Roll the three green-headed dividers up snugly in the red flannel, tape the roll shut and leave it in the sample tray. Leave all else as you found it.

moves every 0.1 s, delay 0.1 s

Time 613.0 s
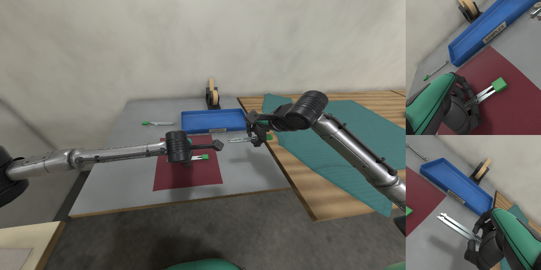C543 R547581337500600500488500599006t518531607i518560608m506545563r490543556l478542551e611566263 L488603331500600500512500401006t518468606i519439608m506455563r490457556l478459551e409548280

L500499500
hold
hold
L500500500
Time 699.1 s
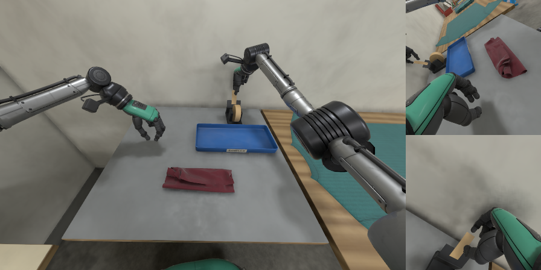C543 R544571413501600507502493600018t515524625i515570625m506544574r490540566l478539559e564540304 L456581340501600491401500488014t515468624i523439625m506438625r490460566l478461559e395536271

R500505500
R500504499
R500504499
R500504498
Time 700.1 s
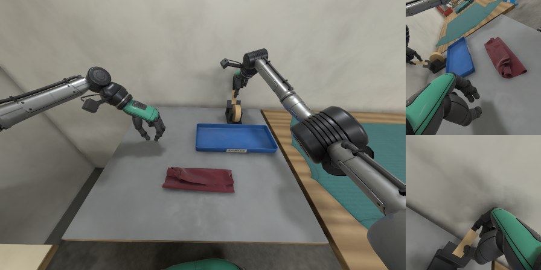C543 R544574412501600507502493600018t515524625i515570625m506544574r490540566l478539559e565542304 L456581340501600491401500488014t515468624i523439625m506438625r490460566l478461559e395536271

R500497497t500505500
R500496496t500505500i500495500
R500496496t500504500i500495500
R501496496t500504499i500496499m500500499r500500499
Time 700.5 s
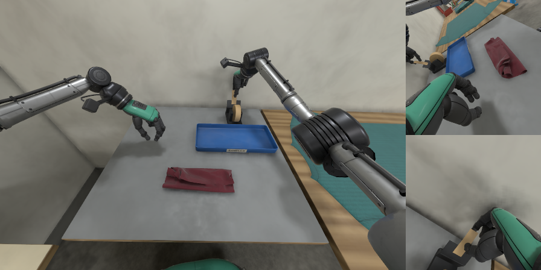C543 R544573411500600507502493600009t515530625i516565626m506544574r490540566l478539559e567544303 L456581340501600491401500488014t515468624i523439625m506438625r490460566l478461559e395536271

R500497496t500501500i500498500m501500500r500499500
R500497496t500502499i500497499r500500499
R500498497t500506498i501493498m500500498r500500498l501500499
Rt500501500i500499500m499500500r500501500l501500500
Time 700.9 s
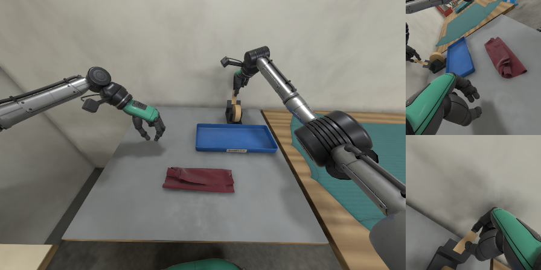C543 R544572409501600507502493600004t516533624i516560625m507543574r490540565l478539559e568545303 L456581340501600491401500488014t515468624i523439625m506438625r490460566l478461559e395536271

Rt500503500i500498500m500500499r500500499l500500499
Rt500506498i500495498m500500497r500500497l500500498
Rt499497501i499503501m500500501r500500501l500500501
Rt500500502i500501502
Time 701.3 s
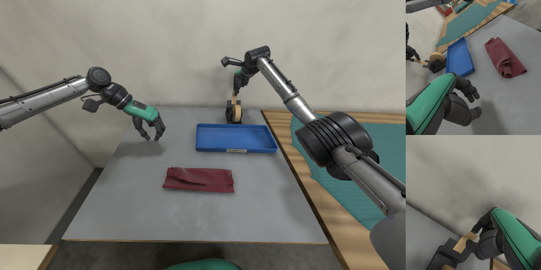C543 R544572409501600507502493600000t516538623i516556624m506544572r490540564l479539558e568544303 L456581340501600491401500488014t515468624i523439625m506438625r490460566l478461559e395536271

Rt500499502
R500498499t500504500i500495500
Rt500506500i501494500
Ri501494500
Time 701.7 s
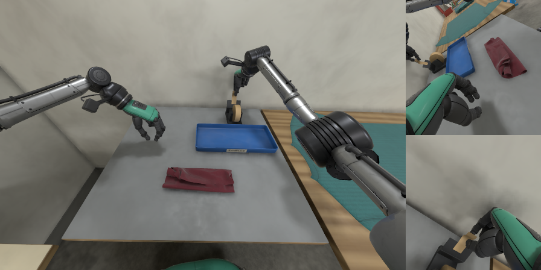C543 R544572409500600507502493600000t515537625i516557626m506543574r490540566l479539560e568544303 L456581340501600491401500488014t515468624i523439625m506438625r490460566l478461559e395536271

Rt500505500i501494499
Rt500506499i501493498
Rt500507499
R500499500t500505498
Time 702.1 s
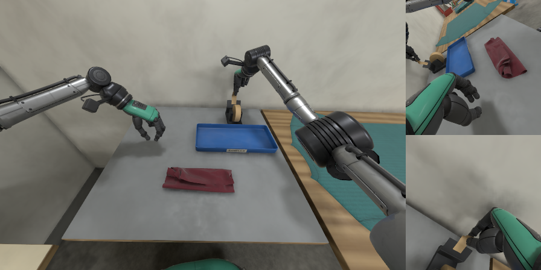C543 R544572409500600507502493600000t515541625i517554626m506543574r490540566l479539560e569544303 L456581340501600491401500488014t515468624i523439625m506438625r490460566l478461559e395536271

R500498500t501510496i502489496m500500498r500500498l500500498
R500497500t501514494i502485494m500500497r500500497l501500497
R500496500499500500500m500500497r500500497
R500496500498500500500i502485495m500500497r500500497l501501497
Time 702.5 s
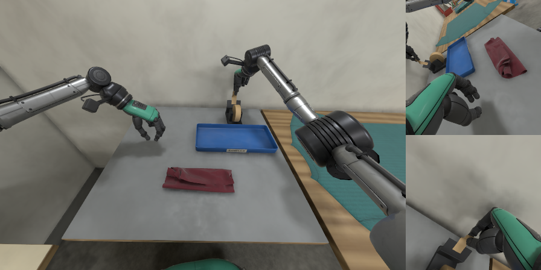C543 R544571409500600507502493600000t515541625i516553626m506544572r490540564l479539557e568544303 L456581340501600491401500488014t515468624i523439625m506438625r490460566l478461559e395536271

R500496499498500500500m500500497r500500497
R500496498498500500500m500500497r500500497l500500498
R500496498498500500500m500500497r500500497l500500498
R500496498m500500497l500500498
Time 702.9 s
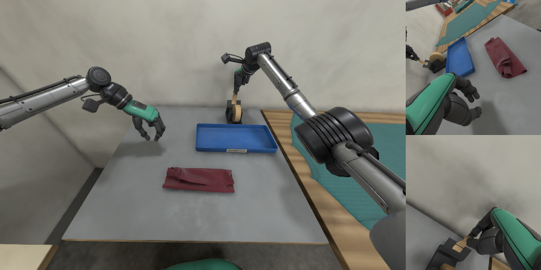C543 R544570409500600503502497600000t515540625i516552626m506544568r490540560l479540555e567542303 L456581340501600491401500488014t515468624i523439625m506438625r490460566l478461559e395536271

R500496497499500500500m500500497r500501497l500501498
R500497496498500500500m500500497l500501498
R500496497
R500496497499500500500m500501498r499501499l500501499
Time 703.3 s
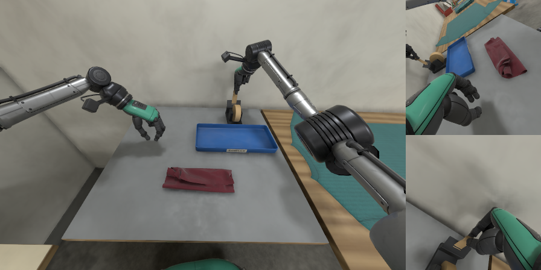C543 R544569408500600501502499600000t515540625i516552626m506544565r490541557l479541552e567541304 L456581340501600491401500488014t515468624i523439625m506438625r490460566l478461559e395536271

R500496497
R500495497r500502499
R500493497
R500493497e504495500
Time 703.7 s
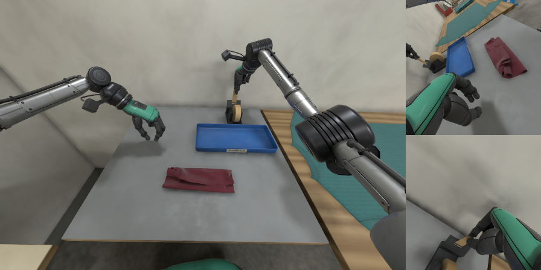C543 R544568407500600500502500600000t515540625i516552626m506545563r490543556l478542551e568541303 L456581340501600491401500488014t515468624i523439625m506438625r490460566l478461559e395536271

R500492497e504495500
R500490497
R500488495
R500486492
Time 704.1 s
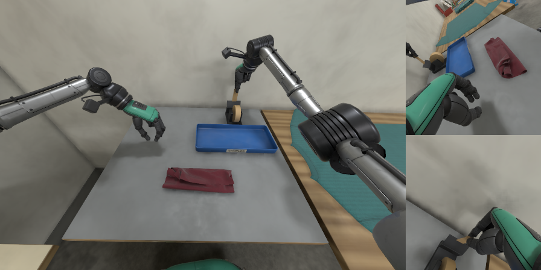C543 R544566406500600500502500600000t515540625i516552626m506545563r490543556l478542551e569540304 L456581340501600491401500488014t515468624i523439625m506438625r490460566l478461559e395536271

R500485488
R500484484
R500487486
R500494493499500500500
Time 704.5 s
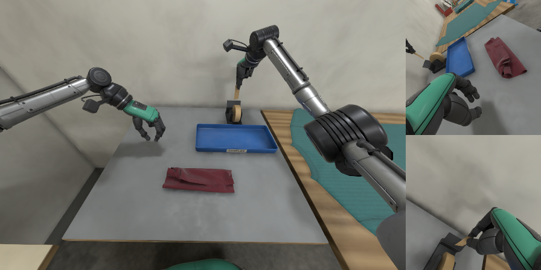C543 R544558401500600501502499600000t515540625i516552626m506545563r490543556l478542551e573541302 L456581340501600491401500488014t515468624i523439625m506438625r490460566l478461559e395536271

hold
R500500500
hold
B499500499
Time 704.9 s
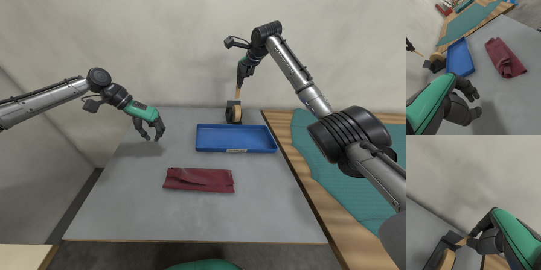C543 R544558400500600500502500600000t515540625i516552626m506545563r490543556l478542551e573541302 L456581340501600491401500488014t515468624i523439625m506438625r490460566l478461559e395536271

B491502491
B477506476
B464510461
B458511454
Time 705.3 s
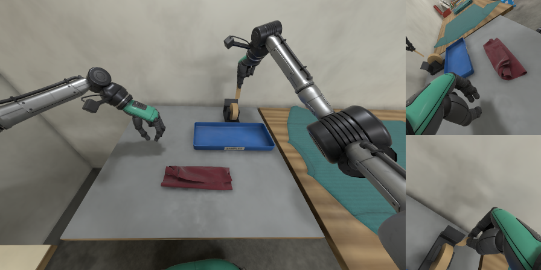C543 R544559399500600499502501600000t515540625i516552626m506545563r490543556l478542551e573541300 L456582340501600490401500488014t515468624i523439625m506438625r490460566l478461559e395536269

B462509459
B475506473
hold
hold
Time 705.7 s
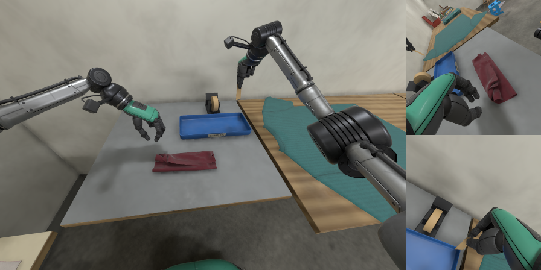C542 R544557400500600501502499600000t515540625i516552626m506545563r490543556l478542551e573542304 L456581341501600492401500488014t515468624i523439625m506438625r490460566l478461559e394537273

hold
hold
hold
hold
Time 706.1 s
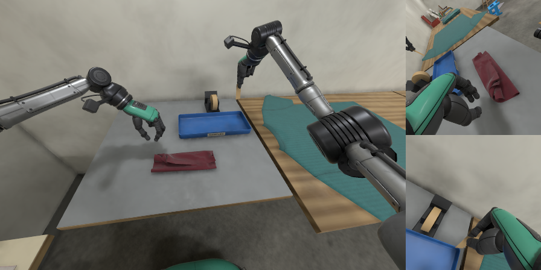C543 R544558400500600500502500600000t515540625i516552626m506545563r490543556l478542551e573541302 L456581340501600491401500488014t515468624i523439625m506438625r490460566l478461559e395536271

hold
hold
hold
hold
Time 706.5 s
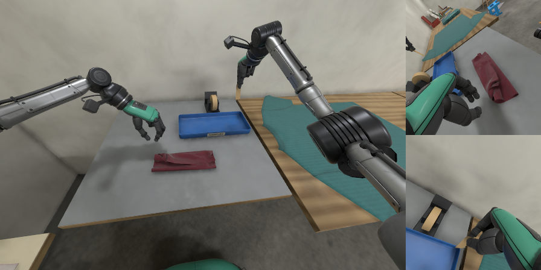C543 R544558400500600500502500600000t515540625i516552626m506545563r490543556l478542551e573541302 L456582340501600491401500488014t515468624i523439625m506438625r490460566l478461559e395536271

R490502481501501500500
R479507464501502500500
R475510455501503501500
R475508455501503501500
